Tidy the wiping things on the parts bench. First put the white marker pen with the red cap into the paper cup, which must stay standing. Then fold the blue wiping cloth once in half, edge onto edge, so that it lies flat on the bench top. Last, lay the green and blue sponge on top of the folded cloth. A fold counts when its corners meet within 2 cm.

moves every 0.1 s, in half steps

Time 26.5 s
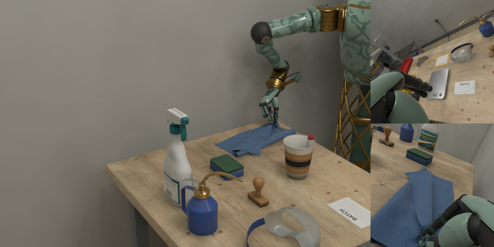C525 R571701686522590462413500450000t513533605i514546606m506537554e560623690 L630608622500600500527500596081t513510603i518411604m503411605e693573646

Rt500487500m500499507
Ri499512500m500500502
Rt500494500i500504499m500500502
Rt500498500m500500502
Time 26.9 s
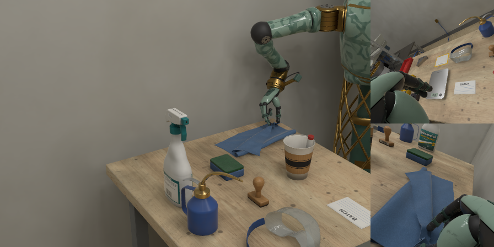C525 R571701686522590462413500450014t513521604i513558605m506536560e560623690 L630608622500600500527500596081t513510603i518411604m503411605e693573646

hold
hold
Rt500501500
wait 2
R500484492503498497500
R493468480506494491500
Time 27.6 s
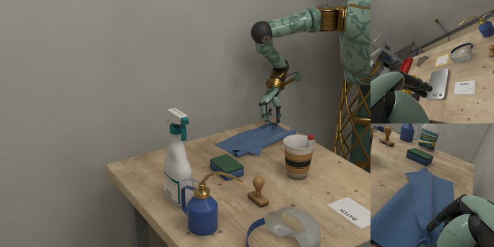C525 R570699686523590463413502450013t513521604i513558605m506536562e560621688 L630608622500600500527500596081t513510603i518411604m503411605e693573646

R485458459515486496500
R481454444526478504500
R478462437529474517500
R480476438529472526500e588448417
